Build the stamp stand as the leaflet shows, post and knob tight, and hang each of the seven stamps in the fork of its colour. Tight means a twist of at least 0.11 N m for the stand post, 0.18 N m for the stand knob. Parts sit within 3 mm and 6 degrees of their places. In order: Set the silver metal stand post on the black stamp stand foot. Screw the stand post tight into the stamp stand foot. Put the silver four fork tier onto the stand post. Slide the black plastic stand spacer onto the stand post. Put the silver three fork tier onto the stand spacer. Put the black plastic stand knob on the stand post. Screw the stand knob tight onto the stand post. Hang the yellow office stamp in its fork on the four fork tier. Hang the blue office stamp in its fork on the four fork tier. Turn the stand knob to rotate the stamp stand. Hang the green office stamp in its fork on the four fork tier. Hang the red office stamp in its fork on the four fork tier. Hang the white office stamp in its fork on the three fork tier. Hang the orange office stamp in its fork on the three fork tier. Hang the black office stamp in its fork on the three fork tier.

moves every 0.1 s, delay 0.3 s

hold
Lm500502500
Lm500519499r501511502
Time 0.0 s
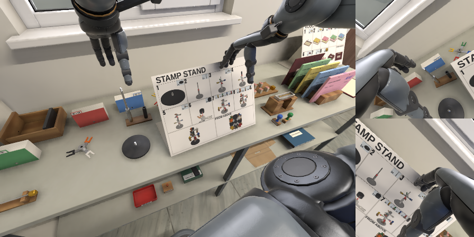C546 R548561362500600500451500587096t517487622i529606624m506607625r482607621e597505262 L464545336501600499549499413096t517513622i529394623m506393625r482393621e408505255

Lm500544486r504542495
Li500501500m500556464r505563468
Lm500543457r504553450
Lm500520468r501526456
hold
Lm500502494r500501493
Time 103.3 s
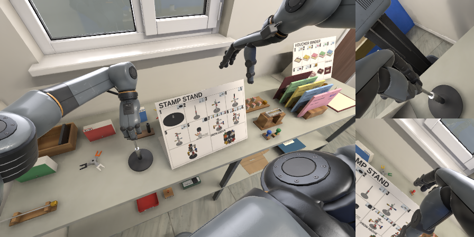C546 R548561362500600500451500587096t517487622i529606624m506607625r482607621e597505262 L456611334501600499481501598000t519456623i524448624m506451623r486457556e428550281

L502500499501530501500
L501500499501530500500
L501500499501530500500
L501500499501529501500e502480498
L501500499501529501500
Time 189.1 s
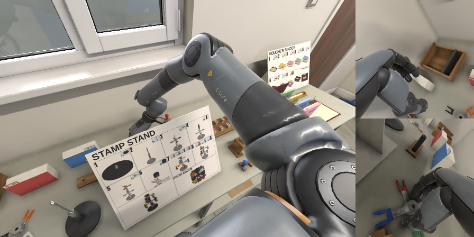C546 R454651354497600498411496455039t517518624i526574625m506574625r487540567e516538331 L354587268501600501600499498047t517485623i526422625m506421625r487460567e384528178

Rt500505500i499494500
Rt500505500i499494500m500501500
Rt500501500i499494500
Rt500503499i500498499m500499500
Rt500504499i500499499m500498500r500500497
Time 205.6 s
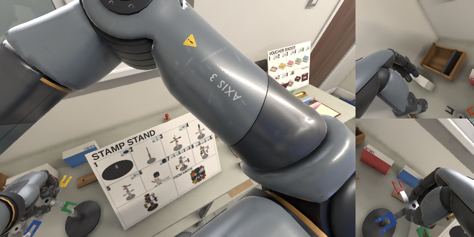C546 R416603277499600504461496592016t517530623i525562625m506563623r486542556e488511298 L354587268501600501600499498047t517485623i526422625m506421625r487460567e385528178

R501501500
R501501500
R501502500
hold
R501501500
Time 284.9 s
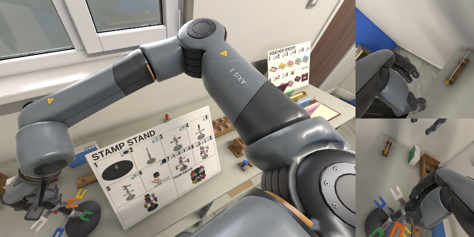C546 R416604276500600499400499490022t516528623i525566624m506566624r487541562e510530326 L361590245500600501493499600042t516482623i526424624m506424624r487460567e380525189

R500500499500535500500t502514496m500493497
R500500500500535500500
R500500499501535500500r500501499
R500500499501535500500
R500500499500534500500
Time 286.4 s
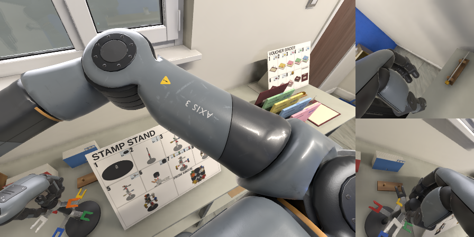C546 R415605277500600500523500597021t516528623i525566624m506565624r486542557e479530298 L361590245500600501493499600042t516482623i526424624m506424624r487460567e380525190

R501500499500506500500
hold
hold
R500500500500500500500t501508498i500495499m500496499
Rt500501500i500499500m500499500
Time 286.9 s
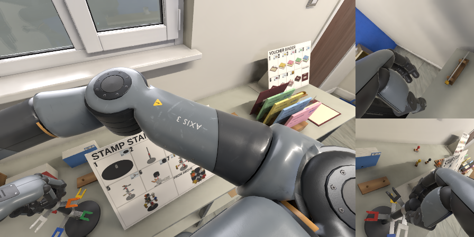C546 R416604277500600500558500581021t516528623i525566624m506565624r486542557e476540296 L361590245500600501493499600042t516482623i526424624m506424624r487460567e381525189

Rt500499500i500501500m500501500
Rt500499500i500502500m500502500
Rt500498500i500502500m500502500
Rt500498500i500503500m500503500
Rt500492500i501507500m500508500r500499503
Rr500498506
Rm500506500r500498507
Rr500499506
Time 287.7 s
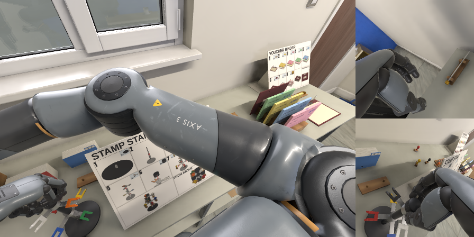C546 R416604277500600500558500581027t516525623i526569625m506568624r486542557e476540296 L361590245500600501493499600042t516482623i526424624m506424624r487460567e380525189

Rr500500504
hold
Rr500500502
R500499500r500500501e500504501
R499499500500496501500
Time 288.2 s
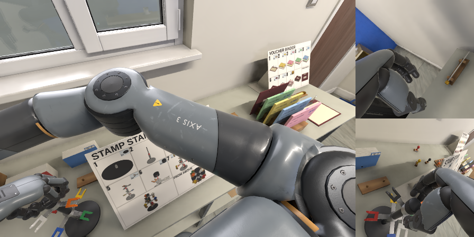C546 R416604277500600500558500581041t516518623i526576625m506576624r487540565e476540296 L361590245500600501493499600042t516482623i526424624m506424624r487460567e380525189

R499500499500487501500e503487503
R500499499500476500500e506470502
R501499499501465500500e510458503
R501499500500458500500e515462509
R501499500500456500500
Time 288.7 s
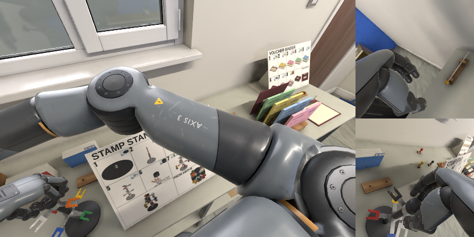C546 R415604277499600500551500586041t516518623i526576625m506576624r487540567e477539297 L361590245500600501493499600042t516482623i526424624m506424624r487460567e381525189

R502500500500457500500
R501499500500457500500
R501500500500457500500
R501500500500457500500
R501499500500456500500
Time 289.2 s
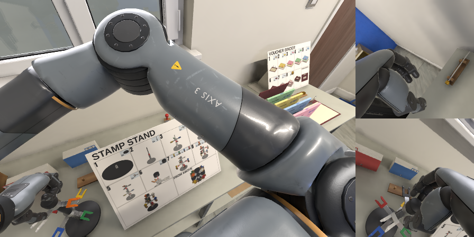C546 R415604277499600501476499597041t516518623i526576625m506576624r487540567e485523303 L361590245500600501493499600042t516482623i526424624m506424624r487460567e380525190

R500500501499456500500
R500500501499457500500
R501500501500457500500
R500500501500461500500e521513517
R500500502499470500500
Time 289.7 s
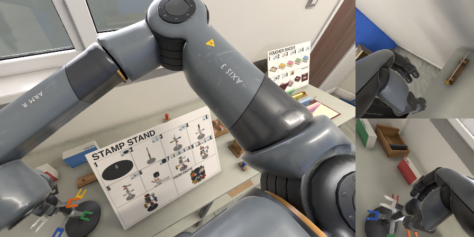C546 R415604276500600500412499547041t516518623i526576625m506576624r487540567e500521318 L360590245500600501493499600042t516482623i526424624m506424624r487460567e380525190

R499500502499480500500
R499500501499491500500
hold
hold
Rt500502500i500498500m500498500
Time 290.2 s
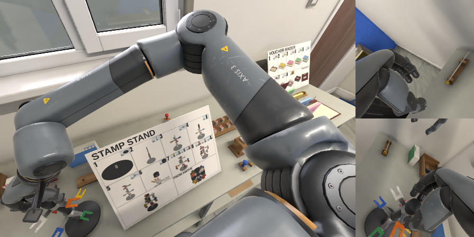C546 R416604276499600501401499485041t516518623i526576625m506576624r487540567e510528326 L361590245500600501493499600042t516482623i526424624m506424624r487460567e380525189

Rt500505500i500495500m500495500
hold
Rt500504500i500495500m500496500
Rt500503500i500495500m500496500
Rt500503500i500495500m500496500
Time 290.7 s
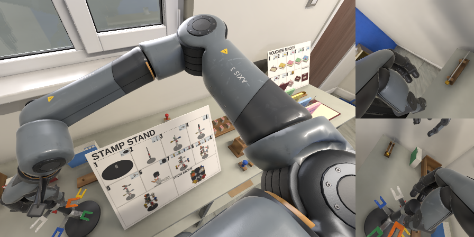C546 R416604276499600500401499483038t516520623i526574625m506574624r487540567e511529327 L361590245500600501493499600042t516482623i526424624m506424624r487460567e380525190

Rt500503500i499495500m500496500
Rt500504500i499495500m500496500
Rt500504500i500499500m500496500
Rt500499500m500495500
Rt501503500i500496499m500499500
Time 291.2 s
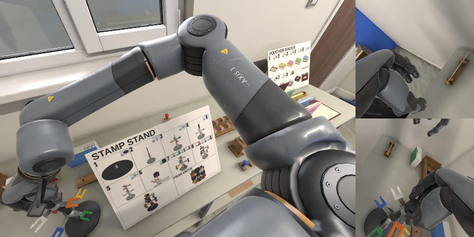C546 R416604276499600500401499483026t516525623i525567625m506567624r487540567e511529327 L361590245500600501493499600042t516482623i526424624m506424624r487460567e380525190

Rt501509498i499493498m500498498r500500498e501508503
Rt501513497i499492498m500496498r500500497e502520506
Re503527507
Ri499492498r500500497e504529507
R500500500500504500500m500495498r500500497
R500501499500511500500t502512497
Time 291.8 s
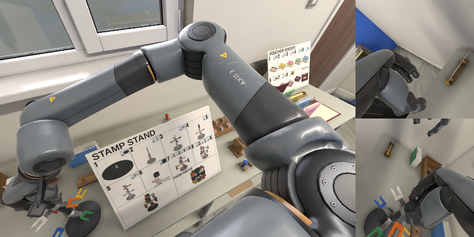C546 R416604276500600500401500483022t516526624i525565625m506565624r487540565e511533328 L361590245500600501493499600042t516482623i526424624m506424624r487460567e380525190

R500501499500519500500r500500497
R500501499500528500500
R500501499500533500500t502514496i499491497m500494498r500501497
R500500499500534500500t503516496i499490497
R500500499501534499500r500501498
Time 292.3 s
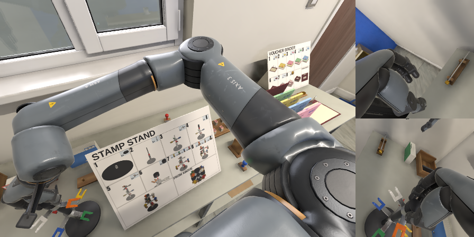C546 R415604276499600500400499500021t516527623i525565625m506564624r487540561e511538329 L360590245500600501493499600042t516482623i526424624m506424624r487460567e380525190

R500500499501535499500r500501498
R500500499500535500500
R500500499500534500500
R500500499500534500500
R500501499500535500500
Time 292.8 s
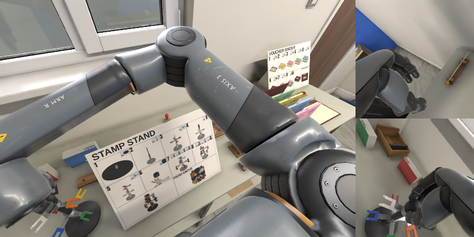C546 R415604277500600500420500560021t516527623i525565625m506564624r487542557e499532321 L361590245500600501493499600042t516482623i526424624m506424624r487460567e380525190

R500501499500534499500
R500500498500534499500e479502476
R500501498500534499500e480492472
R500501499500534499500e483489470
R500500499500535500500
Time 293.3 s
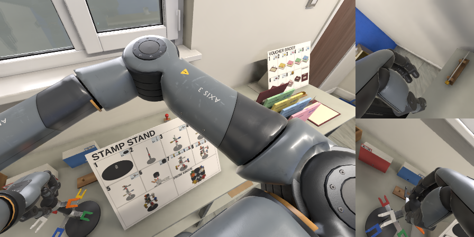C546 R415605277499600500472500596021t516527623i525565625m506564624r487542556e487534310 L361590245500600501493499600042t516482623i526424624m506424624r487460567e380525190

R499500498500535500500e487521486
R499500499499530500500e489530493
R500501500499523500500e493525495
R501500499500515500500
R500500498
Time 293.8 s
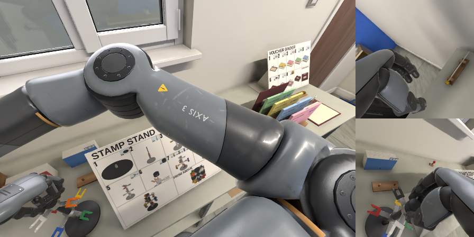C546 R415604277499600501537499593021t516528623i525565625m506565624r487542556e478535298 L360590245500600501493499600042t516482623i526424624m506424624r487460567e380525190

hold
R500500499499500500500
hold
Rt502507499i500494499m500496499
Rt499500500i500500501m500499500
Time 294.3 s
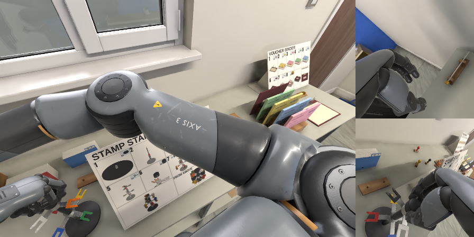C546 R415605277500600501558499582021t516528623i525565625m506565624r487542556e476542296 L361590245500600501493499600042t516482623i526424624m506424624r487460567e380525190

Rt500499500i500501500m500501500
Rt500499500i500501500m500502500
Rt500498500i500502499m500502500
Rt500497500i500502500m500503500
Rt500492500i501509499m500509500r500499504
Rt501493500i501510499m500510500r500499505
R500500500i501506499m500506500r500500506
Ri500501500r500499506
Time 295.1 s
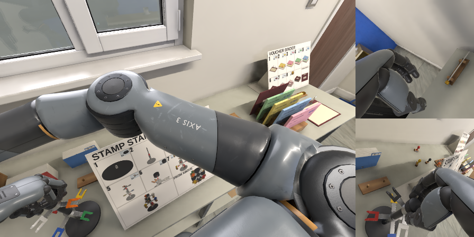C546 R415605277500600500558500582027t516525624i526569625m506568625r487542556e476542296 L361590245500600501493499600042t516482623i526424624m506424624r487460567e380525190

Rr500499505
hold
Rr500500502
R500501500499500500500
R500501500499495499500
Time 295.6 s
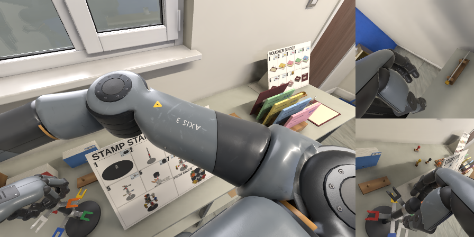C546 R415605277500600500558500582042t517518624i526577625m506576625r487540565e476542296 L361590245500600501493499600042t516482623i526424624m506424624r487460567e380525190

R500500500500486500500e503487503
R500500499500475501500e507470504
R501500499500465500500e511462506
R502499500500458500500
R501499500500456500500
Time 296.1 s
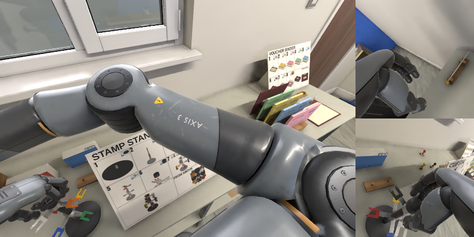C546 R415605277500600500545501589042t517518624i526576625m506576625r487540567e477539297 L361590245500600501493499600042t516482623i526424624m506424624r487460567e381525189

R501500500499456500500
R501500501499457500500
R501499500500457501500
R501499500500456501500
R501500500499456500500
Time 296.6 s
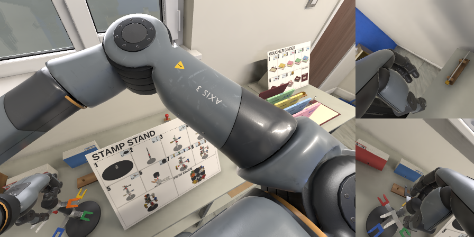C546 R415605276500600499467501594042t517518624i526576625m506576625r487540567e485525305 L361591245500600501493499600042t516482623i526424624m506424624r487460567e380525190

R501500501499457500500
R501500501499457501500
R501500501499458501500
R500500501499462500500
R499500502499471500500
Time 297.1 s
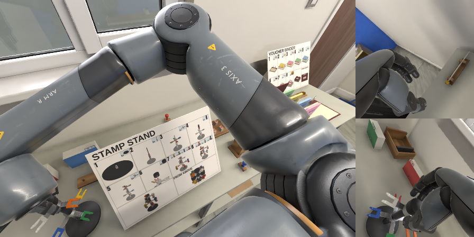C546 R415605276500600499408501538042t517518624i526576625m506576625r487540567e501524319 L360591245500600501493499600042t516482623i526424624m506424624r487460567e380525190

R499500502499481501500
hold
R500501500500498500500
hold
hold
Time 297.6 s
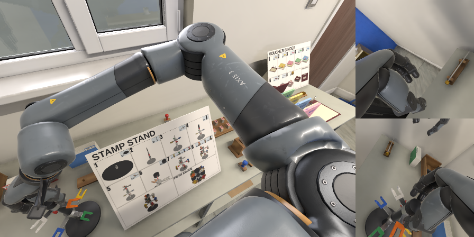C546 R416605276500600499401499484042t517518624i526576625m506576625r487540567e511532327 L361591245500600501493499600042t516482623i526424624m506424624r487460567e380525189

Rt500505500i500495500m500495500
hold
Ri500495500m500495500
Rt500504500i500495500m500495500
Rt500504500i500495500m500495500
Rt500504500i500495500m500495500
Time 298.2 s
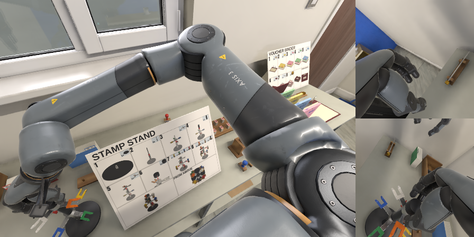C546 R416605276500600499401500483035t517521624i526573625m506573625r487540567e511533328 L361591245500600501493499600042t516482623i526424624m506424624r487460567e380525190

Rt500504500i500495500m500495500
Rt500499500i500495500m500495500
Rt500503499i500499499m500499499
Rt501509498i500497499m500497498r500500498
Rt502516496i500495498m500495497r500500497e501506501
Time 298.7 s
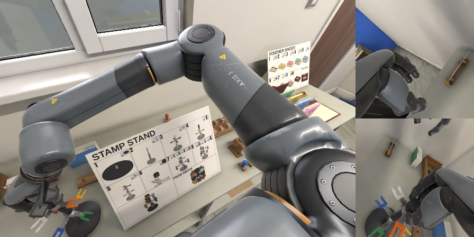C546 R416605276500600499401500483024t517525624i525566625m506566625r487540567e511533328 L361591245500600501493499600042t516482623i526424624m506424624r487460567e380525190

Rt502516496i499493498m500493497e503519505
Ri499492498r500500497e504530507
Rm500492497r500500497e504533506
R500499499m500493498e503534504
Rr500500497e503533502
R500499500500506500500
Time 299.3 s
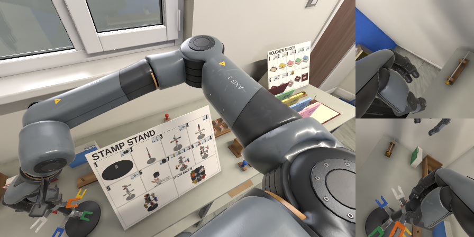C546 R416605276500600499401500483022t517527623i525565624m506565624r487540564e512540330 L360590245500600501493499600042t516482623i526424624m506424624r487460567e380525189

R500500500500514500500
R500500499500522500500r500501497
R500500499500530499500
R500500499500534499500
R500500499500534500500
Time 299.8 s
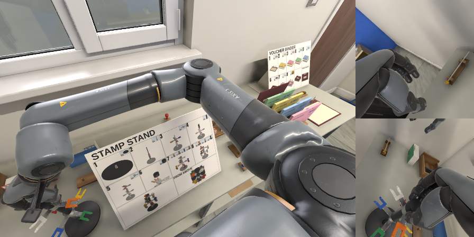C546 R416605276500600499400500493021t517527623i525565624m506565624r487540560e513551330 L361590245500600501493499600042t516482623i526424624m506424624r487460567e380525189

R500500499501534500500t502515496r500501499
R500500499501534499500
R500500499500534499500
R500500499500534499500
R500500499500535499500
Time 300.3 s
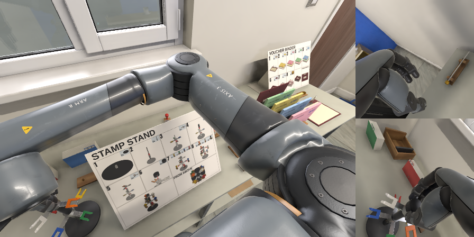C546 R415605276499600499414500552021t516527623i525565624m506565624r487542557e502545325 L361590245500600501493499600042t516482623i526424624m506424624r487460567e380525189

R501500498501535499500e474487474
R501500498501534499500e476476472
R500500498500534499500e479476471
R500500499499534499500e481480470
R500500499500534499500
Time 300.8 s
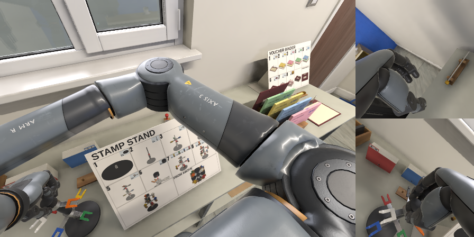C546 R415605276499600499464501593021t516527623i525565625m506565624r486542556e489543314 L361590245500600501493499600042t516482623i526424624m506424624r487460567e380525189

R500500499500534499500
R500500499499534499500
R500500499499529499500
R500500498499521500500e493515492
R500500498499512500500
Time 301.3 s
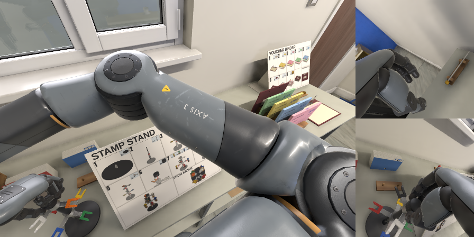C546 R415605277500600500528500596021t516528623i525565625m506565625r486542556e479536300 L361590245500600501493499600042t516482623i526424624m506424624r487460567e380525189

hold
hold
hold
Rt502509498i500495499m500495498
Rt500501500i500499500m500499500
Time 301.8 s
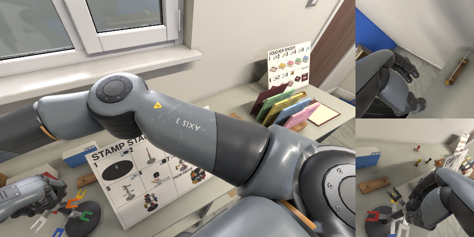C546 R415605277500600500558500581021t516528623i525565625m506565625r486542556e476543296 L360590245500600501493499600042t516482623i526424624m506424624r487460567e380525189

Rt500499500i500501500m500501500
Rt500498500i500501500m500501500
Rt500498500i500502500m500502500
Rt500497500i500502500m500502500
Rt500493500i501507499m500508499r500499503
Rt500493500i501508499m500510499r500498506
Rm500507499r500498508
Ri500502500m500502500
Rt501499500r500500504
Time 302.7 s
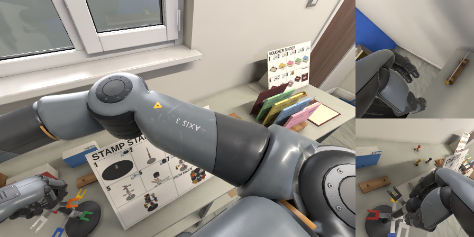C546 R415605277500600499558501582031t516523623i526571625m506570625r487542557e476543296 L361590245500600501493499600042t516482623i526424624m506424624r487460567e380525190

R500498500r500500503
R500498500500497500500
R500499500501488500500e503486502
R500499500501477500500e506472503
R501499500500466500500e511462506
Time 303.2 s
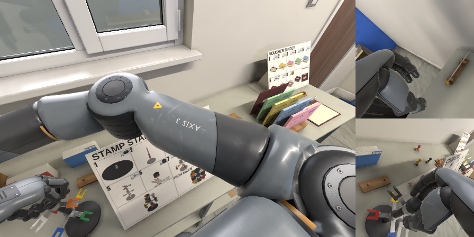C546 R415605277500600499558501582042t517518623i526576624m506577624r487540565e476543296 L361590245500600501493499600042t516482623i526424624m506424624r487460567e380525190

R501499499499459500500
R501499500499457500500
R501499500500456501500
R501500500500457501500
R501500500500457500500
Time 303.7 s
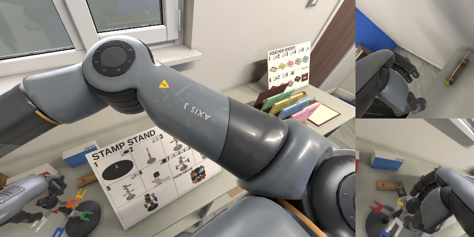C546 R415605277500600500512500599042t517518623i526576624m506576624r487540567e480529300 L361590245500600501493499600042t516482623i526424624m506424624r487460567e380525190

R500499500500457500500
R501499499499456500500
R501500500499456500500
R501500501499457501500
R500500501499458501500
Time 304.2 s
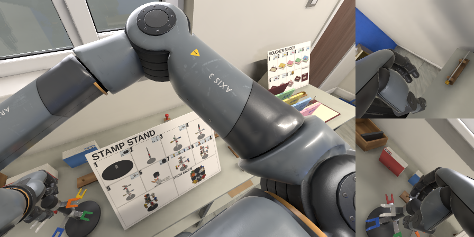C546 R415605276500600500434500575042t517518623i526576624m506576624r487540567e493523312 L361590245500600501493499600042t516482623i526424624m506424624r487460567e380525190

R500501501499461500500
R500500501499469500500
R499500501499479500500
R499500501499489500500
hold
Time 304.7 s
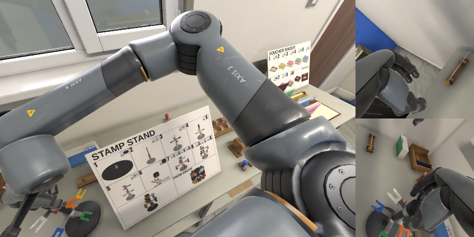C546 R415605275500600500400500503042t517518623i526576624m506576624r487540567e508528325 L360590245500600501493499600042t516482623i526424624m506424624r487460567e380525189

hold
hold
Rt500504500i500496500m500496500
hold
Rt500504500i500496500m500495500
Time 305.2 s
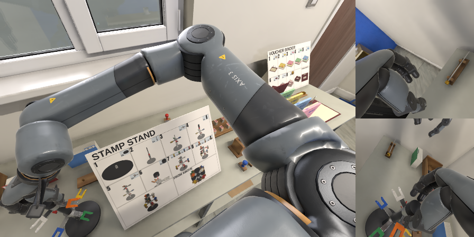C546 R415605276500600499401500483042t517518623i526576624m506576624r487540567e511533328 L361590245500600501493499600042t516482623i526424624m506424624r487460567e380525190

Rt500503500i500496500m500496500
Rt500503500i500496500m500496500
Rt500503500i500496500m500496500
Rt500503500i500496500m500496500
Rt500499500i500496500m500496500
